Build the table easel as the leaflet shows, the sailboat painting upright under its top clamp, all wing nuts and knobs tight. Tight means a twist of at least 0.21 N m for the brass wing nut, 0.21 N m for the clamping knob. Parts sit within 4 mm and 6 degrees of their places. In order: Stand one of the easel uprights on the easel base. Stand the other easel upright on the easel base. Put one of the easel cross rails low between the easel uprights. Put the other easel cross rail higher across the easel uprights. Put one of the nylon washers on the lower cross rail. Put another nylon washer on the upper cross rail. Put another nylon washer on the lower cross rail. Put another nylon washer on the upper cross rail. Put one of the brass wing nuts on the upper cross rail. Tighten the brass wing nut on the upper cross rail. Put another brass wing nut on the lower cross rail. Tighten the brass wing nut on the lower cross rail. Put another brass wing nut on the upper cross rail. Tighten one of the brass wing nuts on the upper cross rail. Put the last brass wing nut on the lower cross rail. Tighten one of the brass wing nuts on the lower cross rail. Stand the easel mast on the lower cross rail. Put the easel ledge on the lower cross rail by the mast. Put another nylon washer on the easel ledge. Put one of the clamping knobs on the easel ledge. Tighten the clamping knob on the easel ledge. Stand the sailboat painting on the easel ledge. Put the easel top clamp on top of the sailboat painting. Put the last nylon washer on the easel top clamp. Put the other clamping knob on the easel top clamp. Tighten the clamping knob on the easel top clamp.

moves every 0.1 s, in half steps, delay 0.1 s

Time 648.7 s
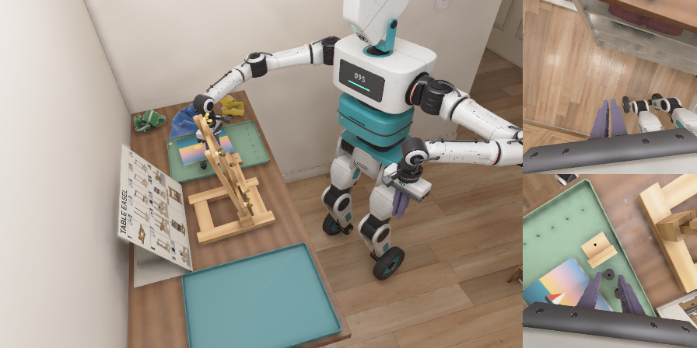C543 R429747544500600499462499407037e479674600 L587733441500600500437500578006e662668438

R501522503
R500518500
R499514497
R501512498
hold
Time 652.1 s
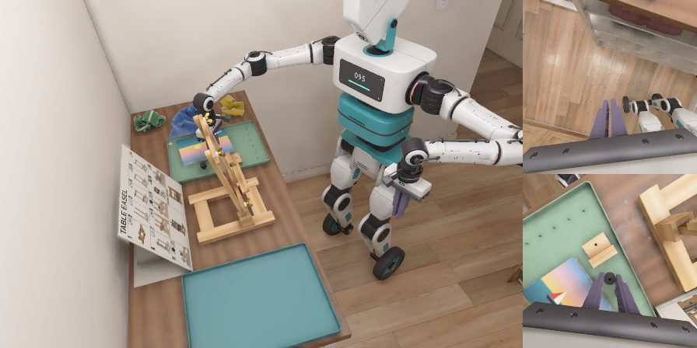C543 R429744544500600499463499407026e479672601 L587733441500600500437500578006e662668438

R531466500501476503500
R538472501501470503500
R545476500500466500500
R547478499500464500500
R547480497499462502500
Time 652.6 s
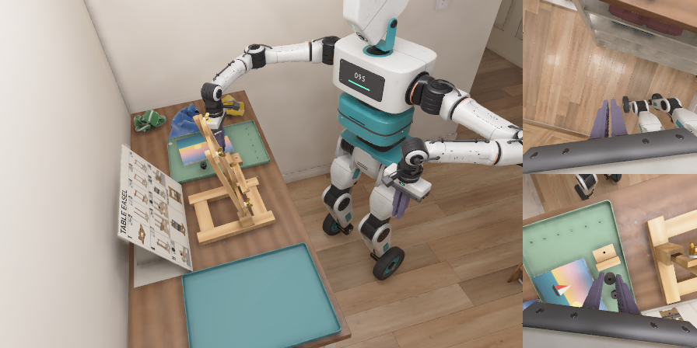C543 R438735544498600499486499401026e478668609 L587733441500600500437500578006e662668438

R546484498501464503500e503486521
R545486496503464504500
R542488488502464505500
R541488481501464507500
R540492478502466510500
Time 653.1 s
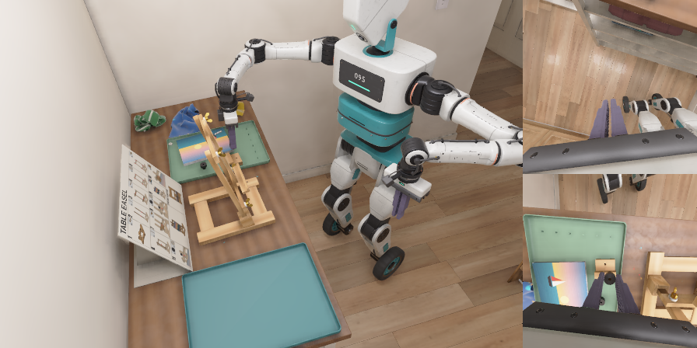C543 R450730542494600498521500402026e479666614 L587733441500600500437500578006e662668438

R539496475503466513500
R540498473503466513500
R540496473502466514500
R541494472502466514500
R542492470503466513500
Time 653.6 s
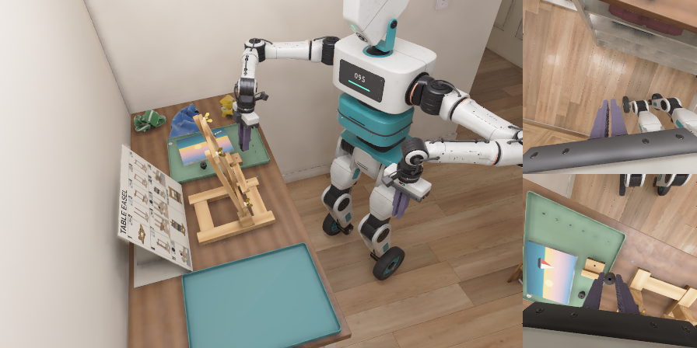C543 R461729536482598496551506414026e479665613 L587733441500600500437500578006e662668438

R541494472503468513500
R537496472504468515500
R528496472505470516500e499486470
R519496471506472519500
R511496470509474522500
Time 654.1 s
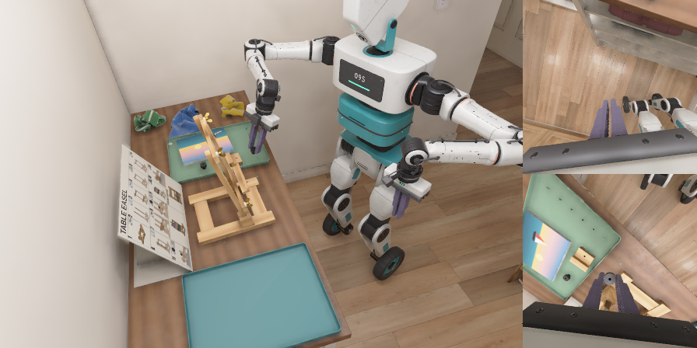C543 R472727528470595492573517434026e479663607 L587733442500600500437500578006e662668438

R509498469510474525500
R506498467510474525500
R506498467510476525500
R506496467510476525500
R506494467510476525500
